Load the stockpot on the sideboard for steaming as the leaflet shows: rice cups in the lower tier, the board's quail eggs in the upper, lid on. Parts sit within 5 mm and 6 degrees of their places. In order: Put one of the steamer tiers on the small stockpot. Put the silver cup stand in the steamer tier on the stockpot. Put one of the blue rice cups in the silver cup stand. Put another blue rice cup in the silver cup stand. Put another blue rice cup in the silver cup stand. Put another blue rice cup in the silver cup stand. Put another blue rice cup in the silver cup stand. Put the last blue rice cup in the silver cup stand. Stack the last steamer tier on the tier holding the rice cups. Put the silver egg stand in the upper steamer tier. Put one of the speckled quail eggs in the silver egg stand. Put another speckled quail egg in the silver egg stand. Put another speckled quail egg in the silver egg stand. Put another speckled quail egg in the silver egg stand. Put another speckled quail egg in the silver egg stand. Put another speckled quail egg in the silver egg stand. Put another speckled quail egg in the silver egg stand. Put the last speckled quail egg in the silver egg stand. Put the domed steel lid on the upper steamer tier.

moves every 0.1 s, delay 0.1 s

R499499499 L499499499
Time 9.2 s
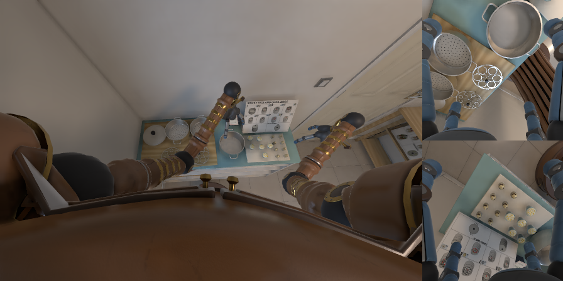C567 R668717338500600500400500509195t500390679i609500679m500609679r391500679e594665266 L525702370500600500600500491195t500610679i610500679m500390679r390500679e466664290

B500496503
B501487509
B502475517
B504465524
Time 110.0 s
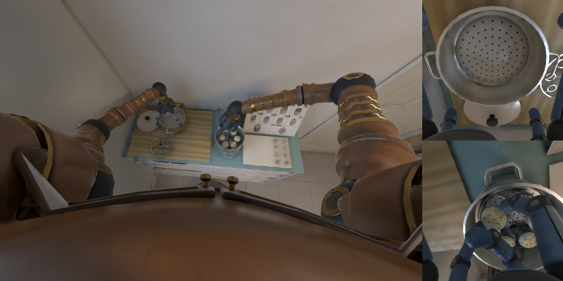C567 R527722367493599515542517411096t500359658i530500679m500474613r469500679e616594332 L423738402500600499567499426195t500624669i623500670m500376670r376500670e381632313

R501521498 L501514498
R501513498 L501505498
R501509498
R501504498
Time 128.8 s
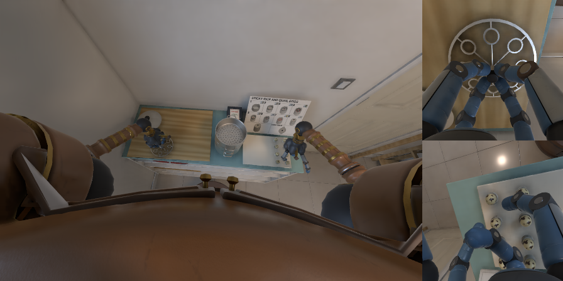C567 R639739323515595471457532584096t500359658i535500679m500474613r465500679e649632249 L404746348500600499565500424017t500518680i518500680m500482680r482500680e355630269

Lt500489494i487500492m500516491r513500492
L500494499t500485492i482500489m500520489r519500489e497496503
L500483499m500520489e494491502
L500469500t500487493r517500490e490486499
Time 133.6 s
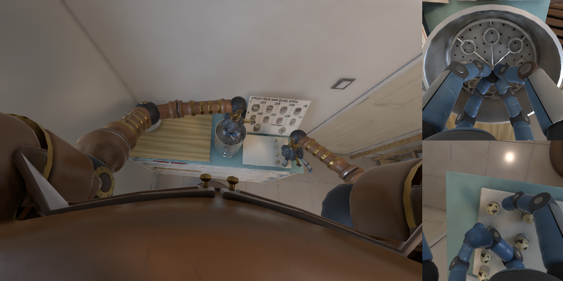C567 R640749317524594477431533564096t500359658i535500679m500474613r465500679e650629247 L532709354500600499564499423013t500516679i517500679m500483679r483500679e428632338

R502509496
hold
hold
hold
hold
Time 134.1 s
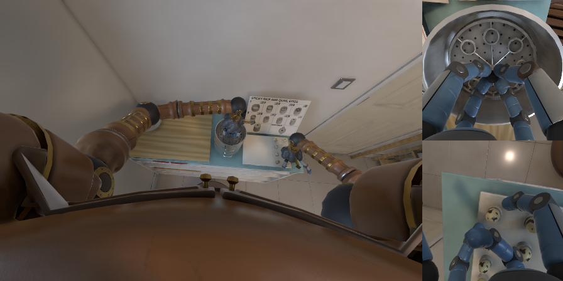C567 R641753316524595478430532564096t500359658i535500679m500474613r465500679e649631246 L532709354500600500564499423013t500516679i517500679m500483679r483500679e428633337

hold
L498499498
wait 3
Ri493500501r507500501
Lr516499490
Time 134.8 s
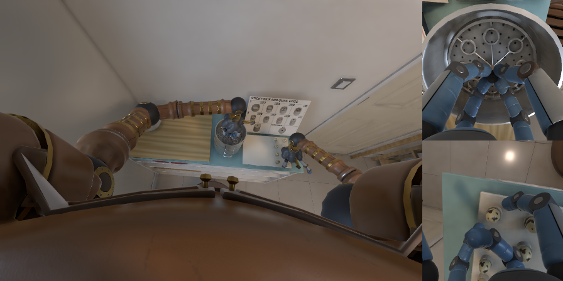C567 R641753316524595478430532564096t500359658i534500679m500474613r466500679e649631246 L532709353500600500563499423013t500516679i517500679m500483679r483500679e428633337

Ri493500501r507500501
Ri493500500r507500500
Ri493500500r507500500
Ri493500500r508500499
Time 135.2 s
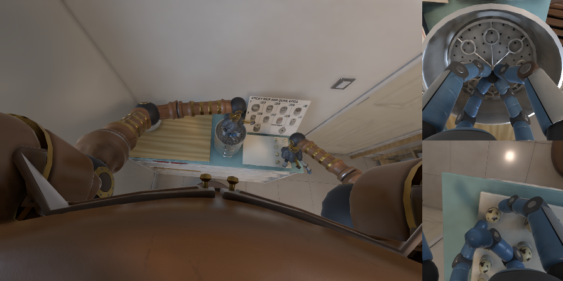C567 R641753316524595478430532564096t500359658i525500680m500474613r474500681e649631246 L532709353500600500564499423013t500516679i517500679m500483679r483500678e428633337

Ri492500499r508500498
hold
hold
Ri494501498r505499499
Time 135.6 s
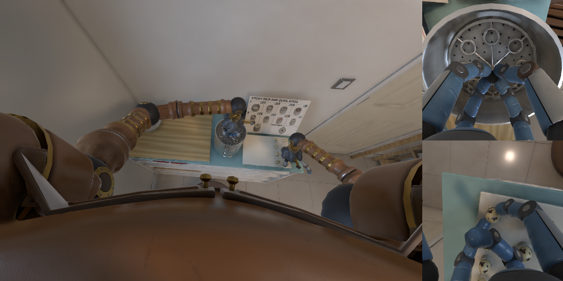C567 R641753316524595478430532564096t500359658i520500680m500474613r480500679e649631246 L532709353500600500564499423013t500516679i517500679m500483679r483500678e428633337

Ri492501497r507499498
Ri490501496r509499498
Ri489502495r511499496
Ri487502493r512499495
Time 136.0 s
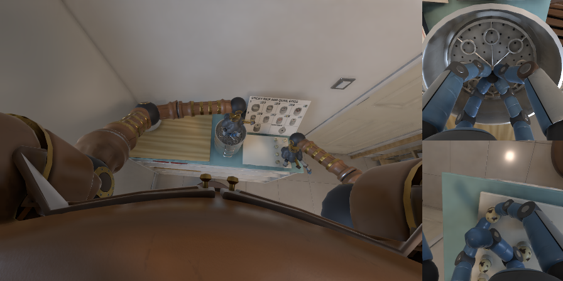C567 R641753317524595478430532564096t500359658i519500680m500474613r481500681e649631246 L532709353500600500564499423013t500516679i517500679m500483679r483500678e428633337

Rr512499493 L499500499t500490495i486500492m500515492r513500493
R499499499 Lt500496498i494500497m500506497r505500498
R499498499 Lt500501500i501500500m500499500r499500500
R499497499 Lt500501500i501500500m500499500r499500500
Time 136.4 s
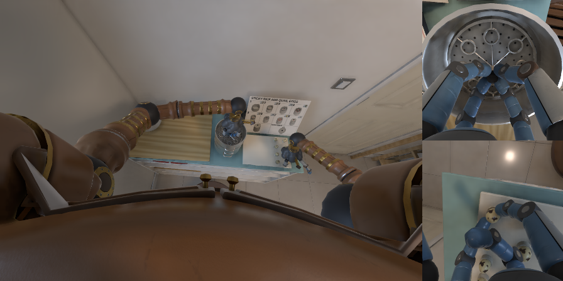C567 R641753317524595478430532564096t500359658i519501680m500474613r481499680e649631246 L532709354500600500564499423015t500517679i517500679m500482680r482500679e428633337

R499496499 Lt500502500i502500500m500498500r498500500
R499493499 Lt500502500i502500500m500498500r498500500
R499490499 L498498499t500506499i505500499m500495499r495500499
R499483499 L495489500t500510500i510500500m500490500r489500500
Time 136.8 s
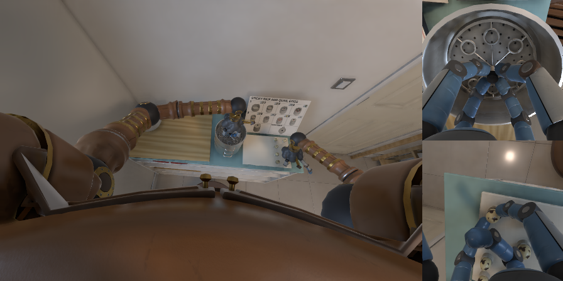C567 R641750316524595478430532564096t500359658i518502680m500474613r481499680e650629245 L532709353500600499563499423021t500520679i520500679m500479679r480500679e428633337

R499475499 L491478502t500515500i515500500m500486500r485500500
R498462500e513482499 L478472506t500517500i518500501m500483500r482500501e483488506
R497452500499501500500 L464472510t500514500i515500501m500486500r486500501e471486505
R495447501499502500500 L454477513r491500500e463489500
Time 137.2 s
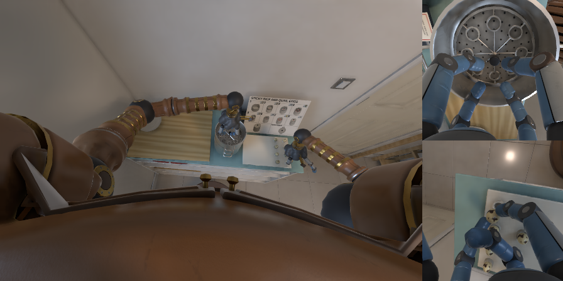C567 R640735317524595478431532565096t500359658i518502680m500474613r481499680e655622243 L523698356501600500564500423056t500538679i537500679m500463679r462500679e419629339

R492446501499504500500 L449484515i504500500r496500500e460491495
R489447503499506500500 L448490516e460491492
R486448504499508500500 L448494516e461491490
R480452506499511501500e506487513 L447497516e462491488
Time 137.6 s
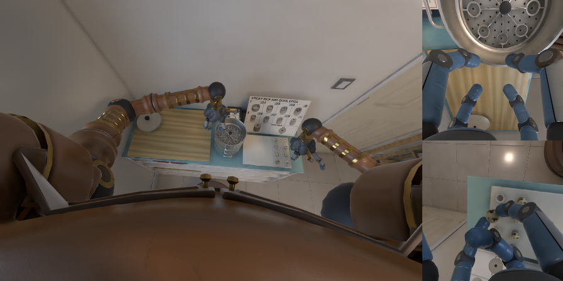C567 R636712318522595476437532570096t500359658i518502680m500474613r481499680e660615242 L501693363501600500563499423064t500542679i541500679m500459679r459500679e400625334

R475456508499514501500e508482523 L447498516500499501500e463491486
R470464510499517500500e508480531 L448499516e465490486
R467472510499518500500e506480535 L448500516e467490485
R466481510499518500500e503485534 L447500516e468490484
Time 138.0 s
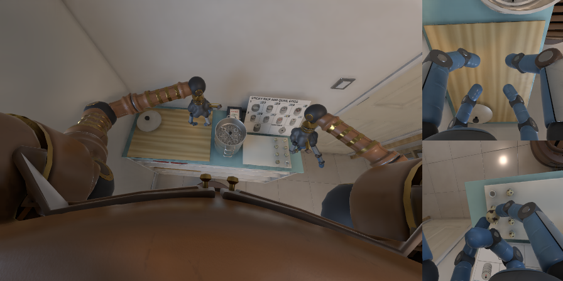C567 R624696322516595472455532583096t500359658i518502680m500474613r481499680e663607252 L479693371501600500564500423064t500542679i541500679m500459679r459500679e383621327

R466487510499519501500e499490532 L447499516e470489484
R466493510500519501500e497494530 L448499515e472489484
R467496510500518501500e493504525 L448499515e474489483
R467499510500518501500e489516519 L447500516e477489484
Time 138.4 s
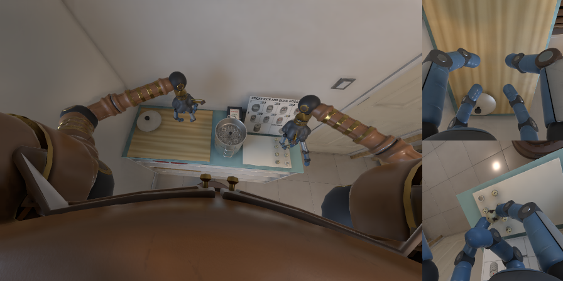C567 R610692326508595468480532592096t500359658i518502680m500474613r481499680e662605263 L456693378500600500564500423064t500542679i541500679m500459679r459500679e370617318

R467499510500519501500 L448499516e479489485
R466499510500519500500e488516517 L448499516e481489486
R467500510500518500500e492502522 L448499516e483489487
R467500510500518501500e493501520 L448500515e485489488
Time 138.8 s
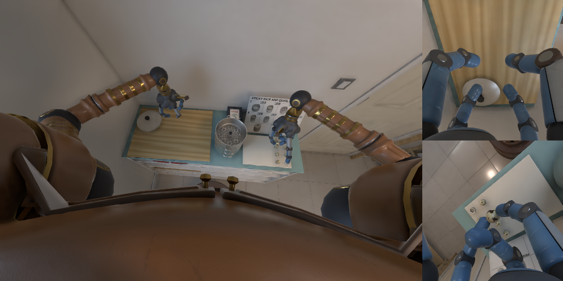C567 R595692331498594467507533594096t500359658i518502680m500474613r481499680e658610271 L434693385501600500564499423064t500542679i541500679m500459679r459500679e361612311

R468499509500518501500 L448500516e487489491
R468499509501518501500 L449500515e489491492
R468500509501518500500 L449500515e491492493
R468500509500518500500 L449502515e493493495
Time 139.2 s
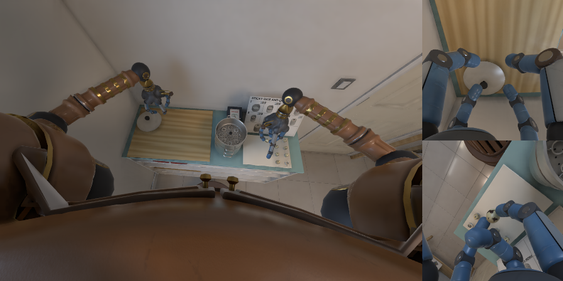C567 R580692336489595469533532589096t500359658i518502680m500474613r481499680e653616276 L411694392501600499564499423064t500542679i541500679m500459679r459500679e355608305

R468500508500518501500 L450505515e495494497
R468499509501517501500 L450510515e498497499
R468499509501517500500 L452515515e501500502
R468500509501518500500 L455521514e504504504
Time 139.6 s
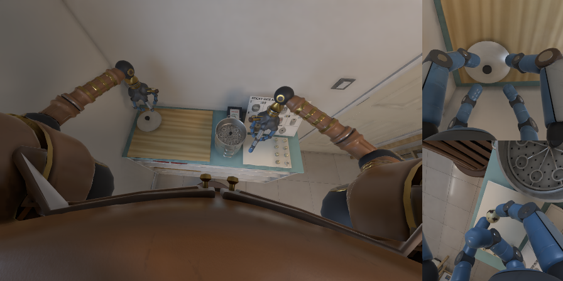C567 R566692340482595473555533577096t500359658i518502680m500474613r481499680e647623279 L389698399501600499564499423064t500542679i541500679m500459679r459500679e353606303

R468500509501518501500 L458527512e507506507
R469499508500518501500 L465535510
R469499509500518500500 L472542507
R469500509501518500500 L482547504
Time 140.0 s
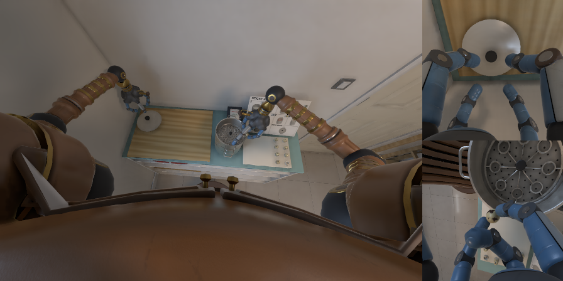C567 R552692345475594479574533558096t500359658i518502680m500474613r481499680e640631282 L373714404501600499564498423064t500542679i541500679m500459679r459500679e358611306

R468500509501518501500 L490548502e522520514
R469500508501518501500 L497540500e520516513
R469500508501518500500 L501528499e515512510
R469500508501518500500 L503515498e510508506
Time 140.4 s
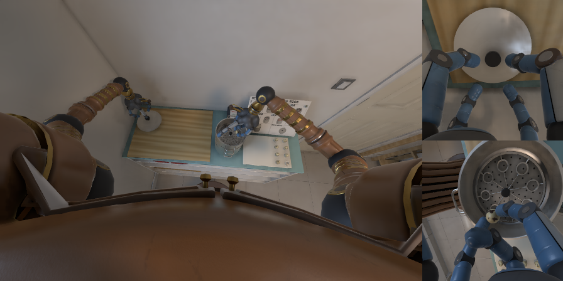C567 R539693348471595486586533538096t500359658i518502680m500474613r481499680e634636283 L369730405501600499564499423064t500542679i541500679m500459679r459500679e364617309

R468500508501518501500
R468502508501518501500e478514507
R469503507501517500500e473519504
R476504506501513500500e474519500
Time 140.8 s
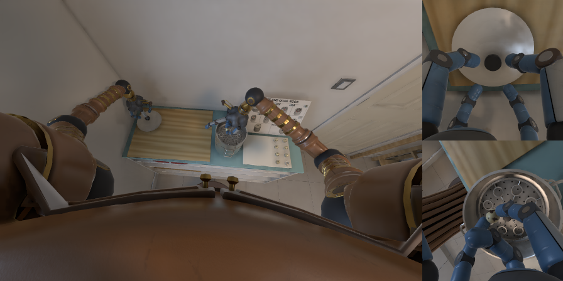C567 R523693354468595495594533510096t500359658i518502680m500474613r481499680e621645286 L370733405500600500564500423064t500542679i541500679m500459679r459500679e365619310

R484506504501509500500e482512498
R493504502501505500500e492505499
R499501499e498502500 L502499499
Re500500501
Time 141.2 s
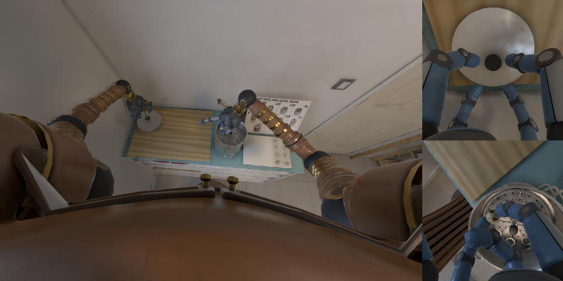C567 R518695355468595498595532502096t500359658i518502680m500474613r481499680e616649286 L370733405500600500564500423064t500542679i541500679m500459679r459500679e366619310

R502499498501500500500
hold
hold
hold
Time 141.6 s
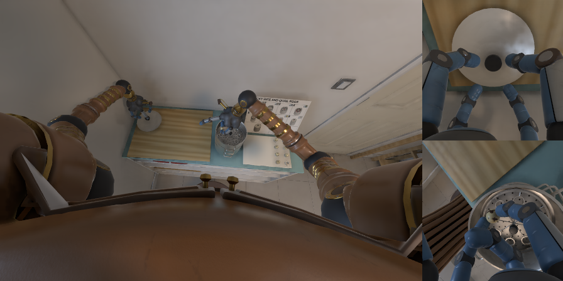C567 R518695355468595499595532502096t500359658i518502680m500474613r481499680e616649285 L370733405500600500564500423064t500542679i541500679m500459679r459500679e366619310

R502500499 L502498499
R503500499 L503497499
hold
hold
hold
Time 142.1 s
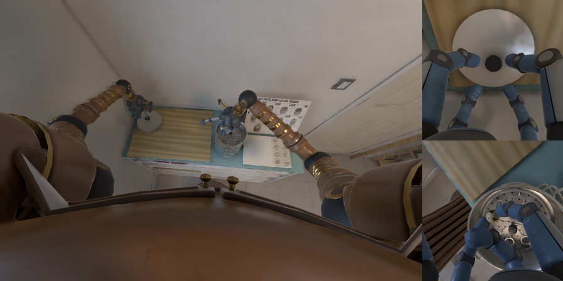C567 R519695355468595499595532502096t500359658i518502680m500474613r481499680e617649285 L370733405500600500564500423064t500542679i541500679m500459679r459500679e366619310

R501507498501499500500
R501517498503499500500
R501527498
R501531498502500500500e498506491
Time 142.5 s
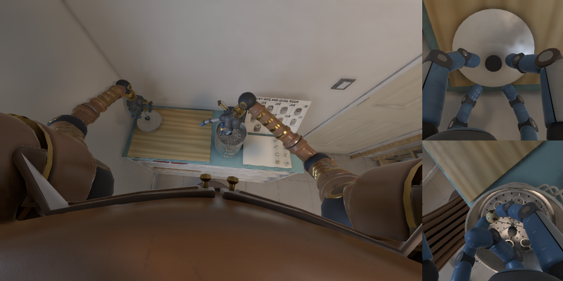C567 R519701355468595501595532504096t500359658i518502680m500474613r481499680e616651281 L370733405500600500564500423064t500542679i541500679m500459679r459500679e366619310

R501528498
R501520498
R501514499
R501509499
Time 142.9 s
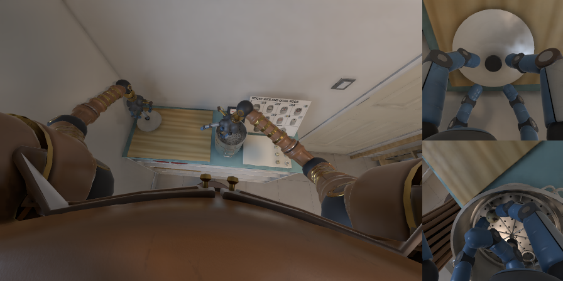C567 R519712355468595502595532504096t500359658i518502680m500474613r481499680e615653279 L370733405500600500564500423064t500542679i541500679m500459679r459500679e366619310

R501504499
hold
hold
Ri507500500r497500500
Rr494500500
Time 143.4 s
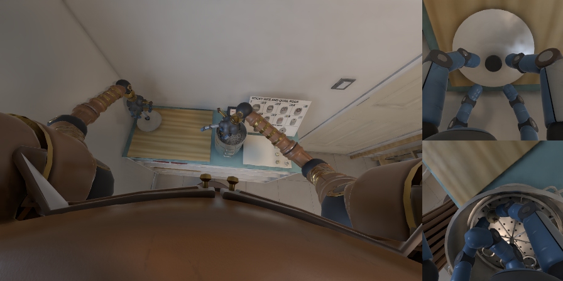C567 R519714355468595502595532504096t500359658i518502680m500474613r481499680e615653278 L370733405500600500564500423064t500542679i541500679m500459679r459500679e366619310

Ri507500500r493500500
Ri506500501
Ri501499500r499501500
Ri499498500
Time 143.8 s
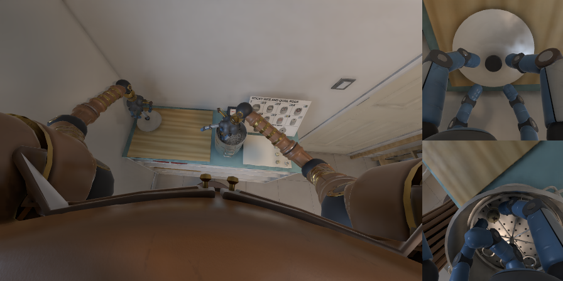C567 R519714355468595502595532504096t500359658i526502680m500474613r475499680e615653278 L370733405500600500564500423064t500542679i541500679m500459679r459500679e366619310

Ri498498499r501501499
hold
hold
R503488498
R506474499500499500500e507493508
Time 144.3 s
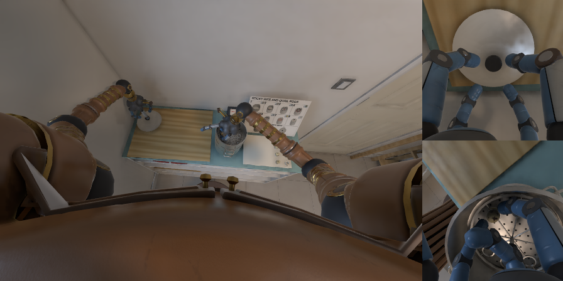C567 R519713355468595502595532504096t500359658i524500679m500474613r476500679e615653278 L370733405500600500564500423064t500542679i541500679m500459679r459500679e366619310

R516464500500498500500e515487510
R527461501500496500500e520483508
R540469503500495500500e525482502
R549480503500494499500e527482497
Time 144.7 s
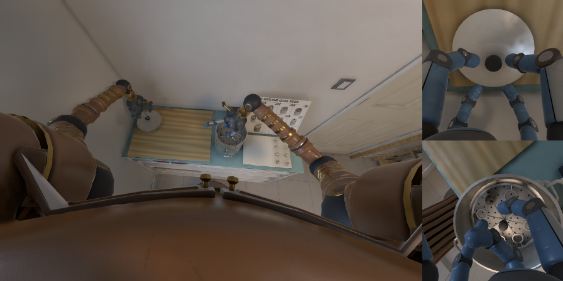C567 R527698355468595502594532508096t500359658i524500679m500474613r476500679e621648280 L370733405500600500564500423064t500542679i541500679m500459679r459500679e366619310

R554490504500493499500e527482493
R556496504499493499500e525482491
R556500503499493499500e524483491
R555500503500493498500e522483491
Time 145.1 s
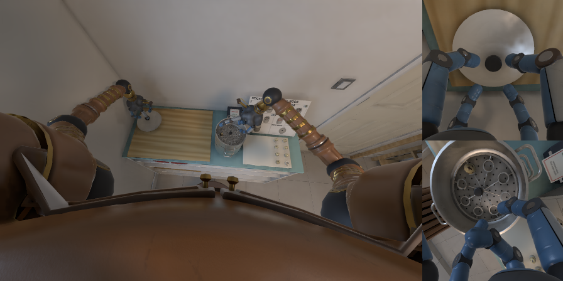C567 R553694358469595498593531519096t500359658i524500679m500474613r476500679e636639274 L370732405500600500564500423064t500542679i541500679m500459679r459500679e365619310

R555500504500493498500e521482492
R556500504500493499500e520482493
R555500503500493499500e518483494
R555499503500493498500e516483495
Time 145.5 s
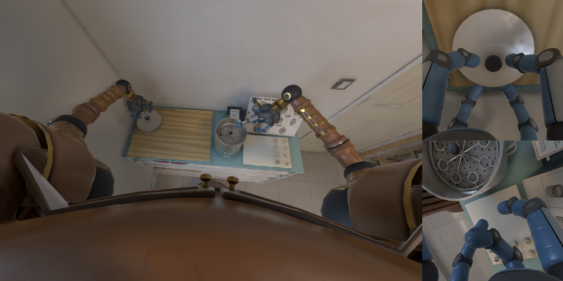C567 R574694360471596496591529528096t500359658i524500679m500474613r476500679e643633270 L370732405500600500564500423064t500542679i541500679m500459679r459500679e365618310

R555501504500494498500e515483496
R554503504501494499500e513484497
R554506504501493499500e511486498
R553510503501493498500e509487501
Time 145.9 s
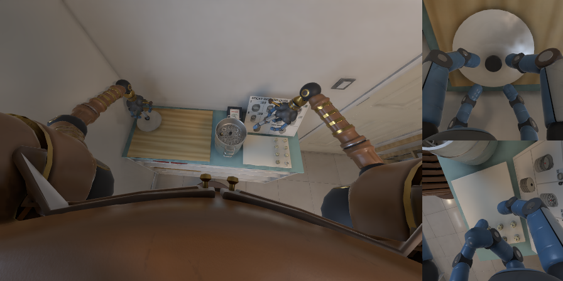C567 R601696362473596494588527539096t500359658i524500679m500474613r476500679e651625266 L370732405500600500564500423064t500542679i541500679m500459679r459500679e365619310

R552516503501494498500e506490503
R549521503501494498500e503494504
R544528503501495498500e499499507
R539535502501495499500e496502510
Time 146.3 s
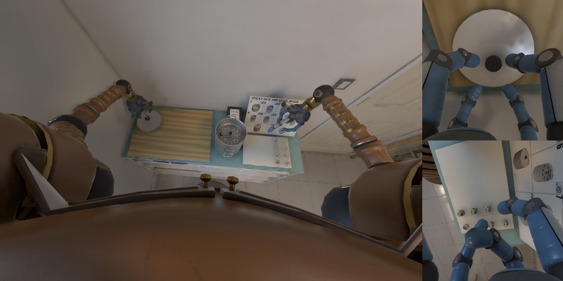C567 R620704364475596492584526547096t500359658i524500679m500474613r476500679e652622266 L370732405500600500564500423064t500542679i541500679m500459679r459500679e365619310

R531542502501496499500e492506512
R523548501501497498500e488511514
R515551500e485514515
R508550499e483515515
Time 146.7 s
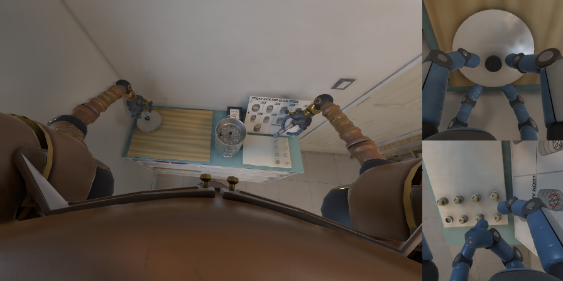C567 R633726365476597491582525552096t500359658i524500679m500474613r476500679e648626271 L370732405500600500564500423064t500542679i541500679m500459679r459500679e365619310

R502540499
R499528499501500499500
R499514499
R499504499
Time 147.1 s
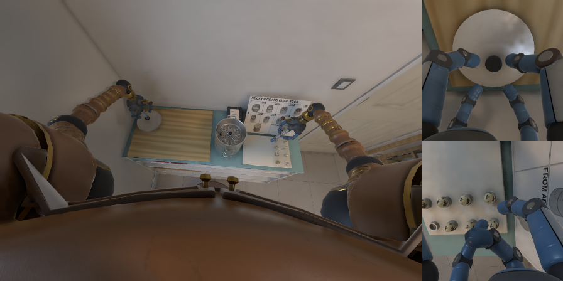C567 R634739365476597491582525552096t500359658i524500679m500474613r476500679e643631274 L370733405500600500564500423064t500542679i541500679m500459679r459500679e365619310

hold
hold
hold
hold
R498499499
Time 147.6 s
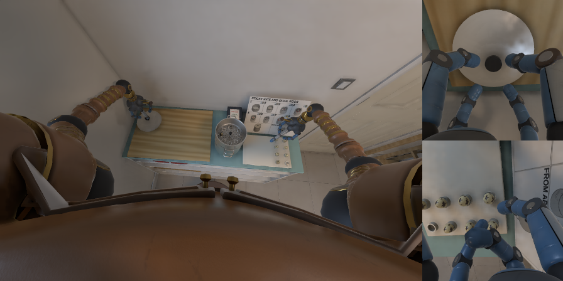C567 R634739365477597491582524552096t500359658i524500679m500474613r476500679e643631274 L370733405500600500564500423064t500542679i541500679m500459679r459500679e365619310

hold
hold
hold
R497508497500499500500
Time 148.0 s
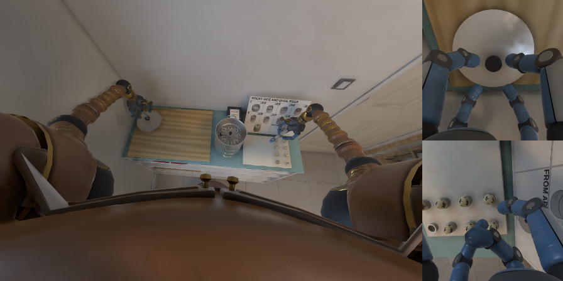C567 R634739365477597491582524552096t500359658i524500679m500474613r476500679e643631274 L370733405500600500564500423064t500542679i541500679m500459679r459500679e365619310

R493518495
R490524494500499500500
R490525493
R492521493e492507505
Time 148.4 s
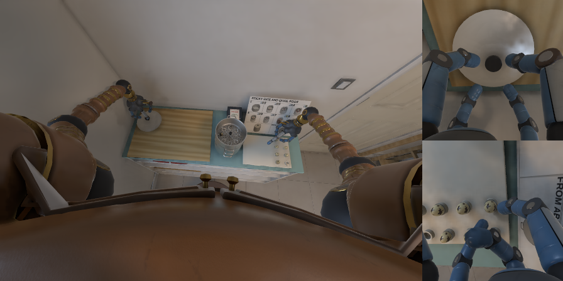C567 R630749363476597491581525553096t500359658i524500679m500474613r476500679e638636275 L370733405500600500564500423064t500542679i541500679m500459679r459500679e365619310

R495513495
R498505497
hold
hold
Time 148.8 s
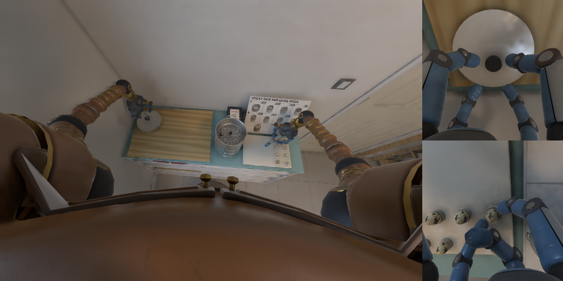C567 R629753362477597491581524553096t500359658i524500679m500474613r476500679e638636275 L370732405500600500564500423064t500542679i541500679m500459679r459500679e365619310

Ri493500500r507500500
hold
hold
Rr504501499
Ri496500499r506501498
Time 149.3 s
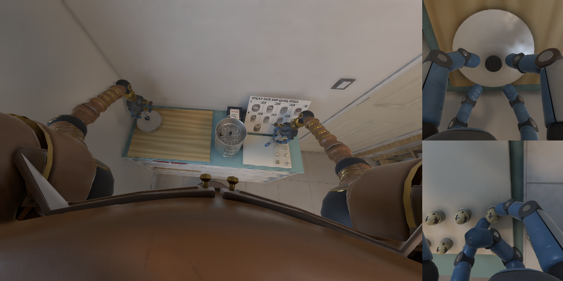C567 R629752362477597491581524553096t500359658i519500680m500474613r480500680e638636275 L370732405500600500564500423064t500542679i541500679m500459679r459500679e365619310

Ri494500498r508501497
Ri492499498r510501496
Ri491499497r512501495
Ri490499495r513501493
Rr514501493
hold
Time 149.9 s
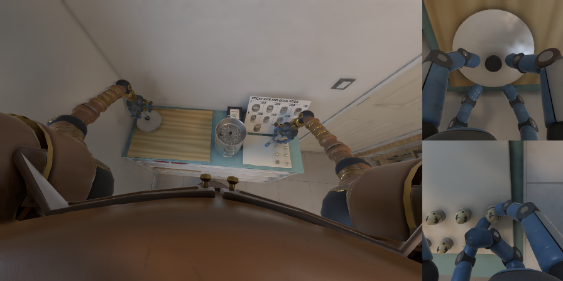C567 R629752362477597491581524553096t500359658i518500680m500474613r481500680e638636275 L370732405500600500564500423064t500542679i541500679m500459679r459500679e365619310

hold
hold
R499498499
R499497499
R500496499
